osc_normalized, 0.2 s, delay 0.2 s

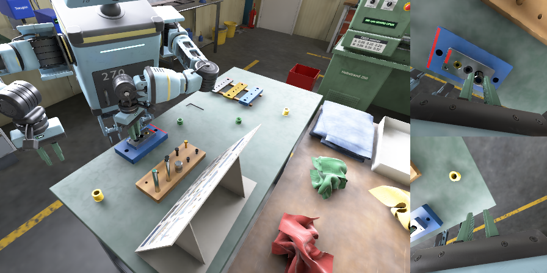R 404 -342 152, 0 0 -100, 6 -100 0, 22. L 341 -76 78, 0 0 -100, 56 -83 0, 21. Base. Camera 1017 -244 660, -59 45 -67, 57 82 4

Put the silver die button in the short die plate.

[0.000, 0.000, 0.000, 0.000, 0.000, 0.000, 0.61, 0.001, 0.000, -0.023, 0.002, -0.007, 0.001, 1.00, 0.000, 0.000, 0.000]
